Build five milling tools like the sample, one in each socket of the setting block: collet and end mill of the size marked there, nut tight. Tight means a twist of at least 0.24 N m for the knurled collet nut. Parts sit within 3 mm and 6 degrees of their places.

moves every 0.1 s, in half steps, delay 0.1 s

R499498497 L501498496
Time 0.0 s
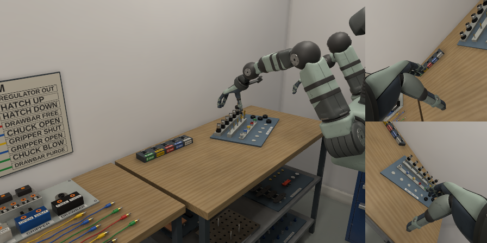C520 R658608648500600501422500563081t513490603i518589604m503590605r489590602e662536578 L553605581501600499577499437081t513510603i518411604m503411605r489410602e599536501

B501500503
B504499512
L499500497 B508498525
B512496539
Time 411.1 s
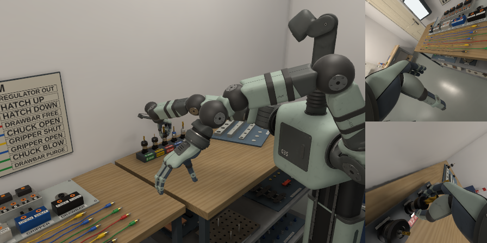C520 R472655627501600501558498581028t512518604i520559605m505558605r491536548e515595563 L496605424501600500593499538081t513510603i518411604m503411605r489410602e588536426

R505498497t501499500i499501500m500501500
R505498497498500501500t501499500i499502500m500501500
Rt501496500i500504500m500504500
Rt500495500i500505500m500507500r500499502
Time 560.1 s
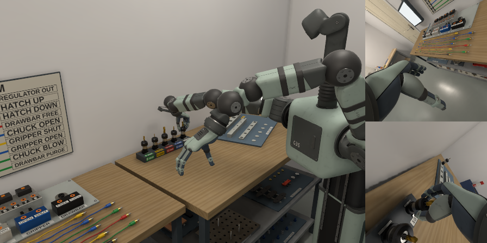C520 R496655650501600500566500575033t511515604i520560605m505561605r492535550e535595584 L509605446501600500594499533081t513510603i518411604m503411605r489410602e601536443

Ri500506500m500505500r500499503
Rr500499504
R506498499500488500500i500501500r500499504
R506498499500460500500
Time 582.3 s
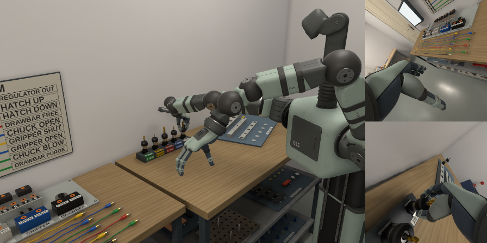C520 R496656650501600500566500575027t508518604i521557605m505559606r492535547e535597584 L509605446501600500594499533081t513510603i518411604m503411605r489410602e601536443

Rm500501500
Rt500498499i500502500m500503500
Rt502494499i499507500m500506500r500500502
Rt504493500i499509500m500506500r500499504
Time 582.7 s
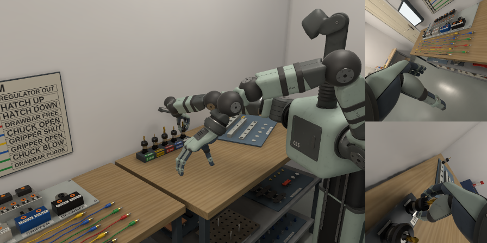C520 R497656650501600500567500574031t507517604i521559605m505561606r492535548e535597584 L509605446501600500594499533081t513510603i518411604m503411605r489410602e601536443

Rt504496500i499505500r500499505
Rt503499500m500501499r500499505
Rt502501500r500500504
hold
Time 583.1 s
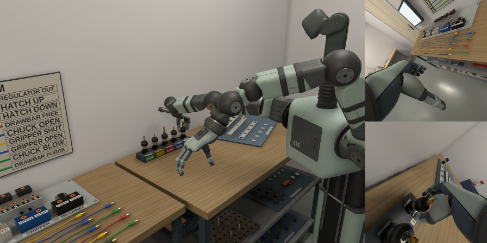C520 R497656650501600500567500574043t511511604i520566605m505567606r492533553e535597584 L509605446501600500594499533081t513510603i518411604m503411605r489410602e601536443

hold
R503496498500484500500
R503496498500464500500
R502494496500448500500
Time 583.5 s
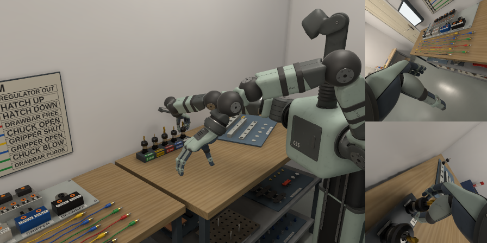C520 R496656650501600500564499577042t512512604i520566605m505566605r492534555e535595584 L508605446501600500594499533081t513510603i518411604m503411605r489410602e601536443

R504496495500440500500e525408506
R504496495501444502500
R502498496499456503500t500502500i500498500m500499500
R502498499500474500500t500505500i500495500m500495500
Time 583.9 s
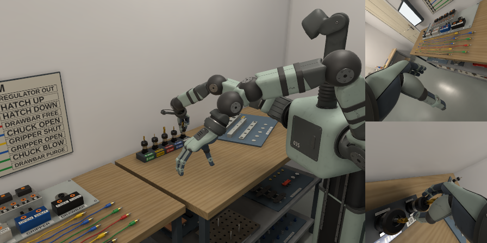C520 R496656650501600500530499596042t512512604i520566605m505566605r492534555e539577585 L509605446501600500594499533081t513510603i518411604m503411605r489410602e601536443

hold
Rt500504500i500495500m500496500
R503498498t500504500i500495500m500496500
Ri500495500m500496500
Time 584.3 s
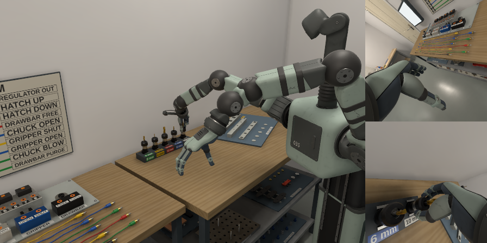C520 R496656650501600500518499598032t512517604i520561605m505562605r492534555e541574586 L508605446501600500594499533081t513510603i518411604m503411605r489410602e601536443

Rt500500501i499500500m500501500
Rt501509499i499495499m500496499r500500499
Rt502521494i498490497m500491496r500500498
Rt503528490i498485496m499486495r500500497
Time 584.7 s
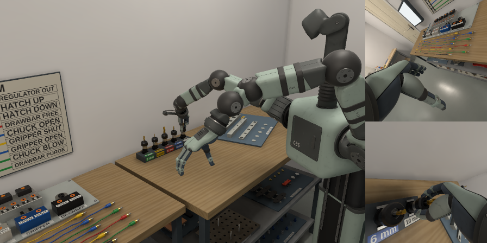C520 R496656650501600500518499598028t512519605i520560605m505560605r492534555e541574586 L509605446501600500594499533081t513510603i518411604m503411605r489410602e601536443

R503498498500504500500
R504496500501520502500t503527490i498483495m500485495r500500498
R506496501500538500500t504527490r500500498
R504496500500546500500r500500498
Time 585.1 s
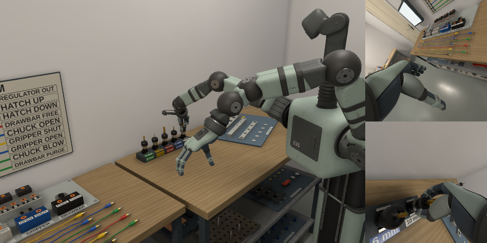C520 R496656650501600500527499596026t510520604i520558605m505559605r492534552e540575585 L509605446501600500594499533081t513510603i518411604m503411605r489410602e601536443

R504498500500548500500
R504498500500548500500t509528490i498486496r500500498
R506498499500546500500
R508496497500532500500t510529489m498484494r500501498
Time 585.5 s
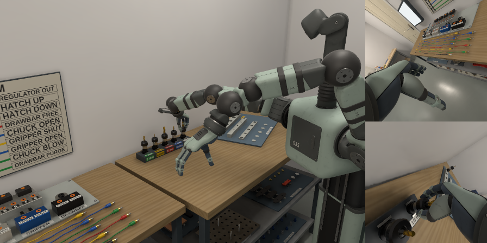C520 R496656650501600500557500582025t508520604i521555605m507560605r492534549e535589583 L508605446501600500594499533081t513510603i518411604m503411605r489410602e601536443

R508496495500518500500
hold
Rt512529489i497490497r500501499
hold
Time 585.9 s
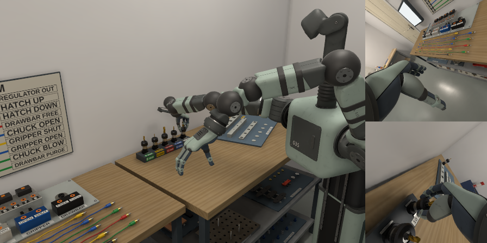C520 R496656650501600500566499575024t507520604i521554605m506560605r492535548e535597584 L508605446501600500594499533081t513510603i518411604m503411605r489410602e601536443

Rt513529489i497489496
Rt510522493i498491497m498487495
Rt503508499i499497499m499495499
Rt499500500i500501500m501500500
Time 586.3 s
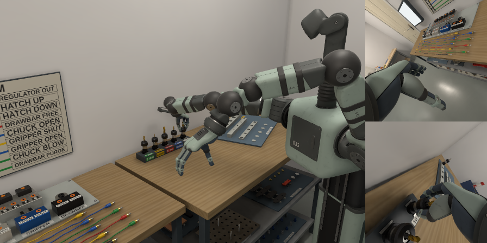C520 R496656650501600500566499575026t508520604i521555605m506561605r492536547e535597584 L508605446501600500594499533081t513510603i518411604m503411605r489410602e601536443

Rt499500500m501500500
Rt500500499i500501500m500501500
Rt500500499
R506498499t500498500i500502500m500503500
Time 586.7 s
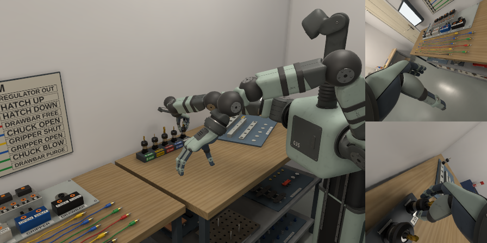C520 R496656650501600500566500575029t507518604i521557605m507562606r492536547e535597584 L509605446501600500594499533081t513510603i518411604m503411605r489410602e601536443

Rt502494500i499508500m500506500r500499503
Rt504493501i499510500m499506500r500499504
Rt504496501m499503500r500498505
Rt503499500i499502500m499500499r500499505
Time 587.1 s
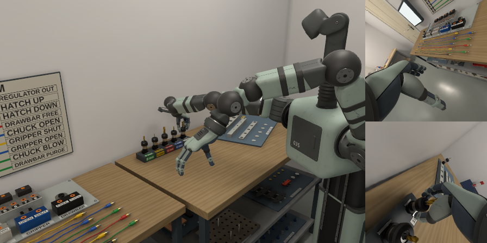C520 R496656650501600500566500575042t510512604i521566605m506568606r492534550e535597584 L509605446501600500594499533081t513510603i518411604m503411605r489410602e601536443

Rm500498499
Rr500500503
Rm500499500
hold
hold
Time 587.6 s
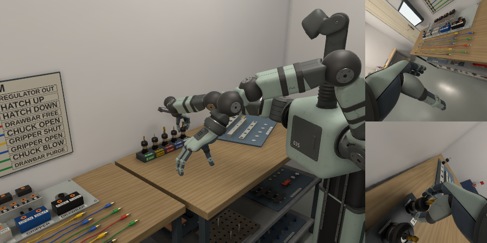C520 R496656650501600500566500575042t512512604i520566605m506566605r492533555e535597584 L509605446501600500594499533081t513510603i518411604m503411605r489410602e601536443

R503480498
R503458498t501498500i500502500m500502500
R505434497500498500500t501495500i500505500m500506500
R506420494500490500500t500491500i500509500m500509500
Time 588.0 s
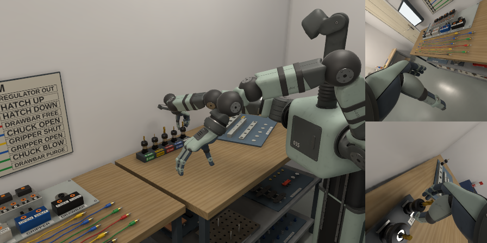C520 R496651650501600500566500575044t512511604i520567605m506567605r492533556e535595584 L508605446501600500594499533081t513510603i518411604m503411605r489410602e601536443

R502422485500470500500t500492500i500508500m500508500
R503436475500448500500
R504448465500428500500
R503454460500414500500e571360500
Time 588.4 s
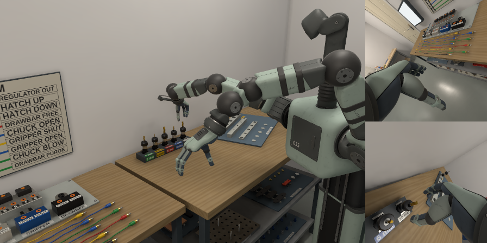C520 R496637647501600500544500590061t512503604i520576605m506576605r492533556e537577580 L508605446501600500594499533081t513510603i518411604m503411605r489410602e601536443

R501458457501406502500
R501458457499404503500
R501462460498408501500
R501466464500418500500
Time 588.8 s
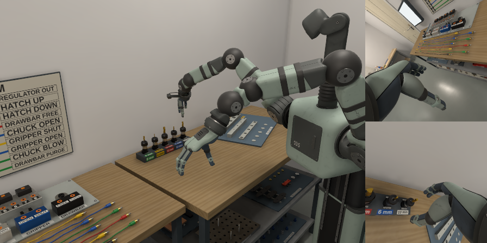C520 R496628638500600500479500598061t513503604i520576605m506576605r492533556e555550582 L509605446501600500594499533081t513510603i518411604m503411605r489410602e601536443

R501474471500438500500e548466505
R500480481500458500500e526480493
R501488490498478501500e509490492
Re502498499
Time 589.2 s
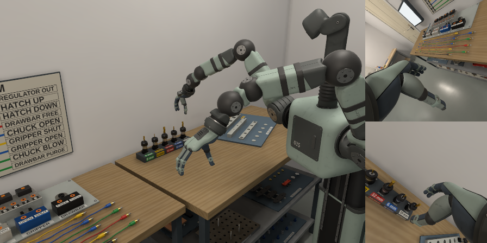C520 R495623633501600501441499581061t513503604i520576605m506576605r492533556e566542583 L509605446501600500594499533081t513510603i518411604m503411605r489410602e601536443

R503498498
hold
hold
hold
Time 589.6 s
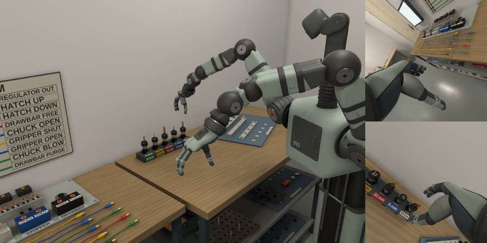C520 R495623633500600500440500580061t513503604i520576605m506576605r492533556e567541583 L509605446501600500594499533081t513510603i518411604m503411605r489410602e601536443

hold
hold
hold
hold
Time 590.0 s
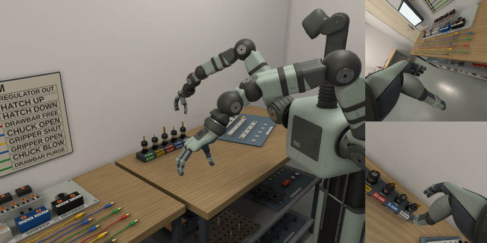C520 R495623633500600500441500580061t513503604i520576605m506576605r492533556e567541583 L509605446501600500594499533081t513510603i518411604m503411605r489410602e601536443

hold
hold
hold
hold
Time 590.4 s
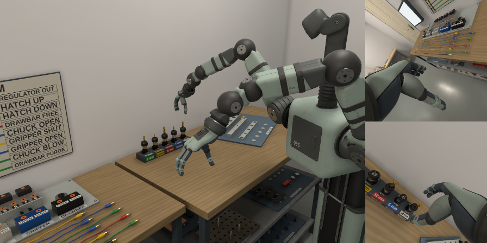C520 R495623633500600500441500580061t513503604i520576605m506576605r492533556e567541583 L509605446501600500594499533081t513510603i518411604m503411605r489410602e601536443

done
